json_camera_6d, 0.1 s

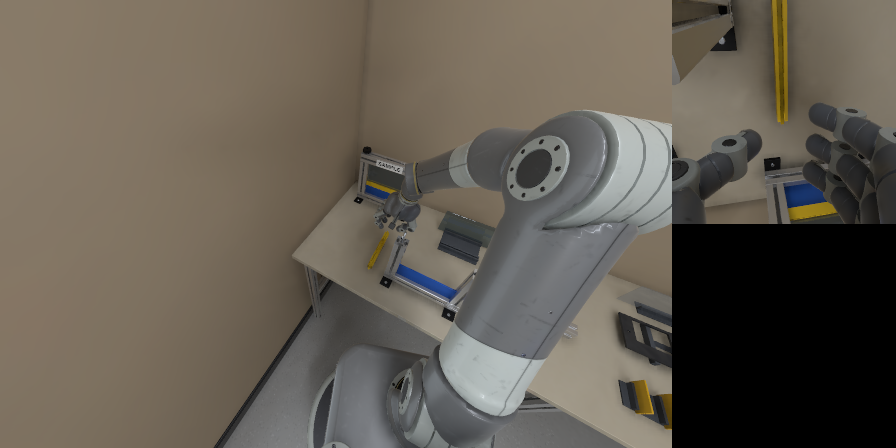R 214 -3 846, -4 43 90, -82 -53 22, 39, tips 0 -32 176, 30 30 179, 0 30 178, -30 30 178. Base. Camera 821, 0 -65 -76
{"arm": {"position": [0.214, -0.003, 0.846], "rotation": [-0.568, 0.732, -0.377, -0.822, -0.525, 0.219], "gripper": 0.039, "thumb": [0.000, -0.032, 0.176], "index": [0.030, 0.030, 0.179], "middle": [0.000, 0.030, 0.178], "ring": [-0.030, 0.030, 0.178]}, "base": [0.000, 0.000, 0.000]}

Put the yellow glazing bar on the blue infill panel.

{"arm": {"position": [0.198, 0.009, 0.867], "rotation": [-0.501, 0.773, -0.389, -0.865, -0.466, 0.187], "gripper": 0.039, "thumb": [0.000, -0.032, 0.176], "index": [0.030, 0.030, 0.178], "middle": [0.000, 0.030, 0.178], "ring": [-0.030, 0.030, 0.178]}, "base": [0.000, 0.000, -0.001]}
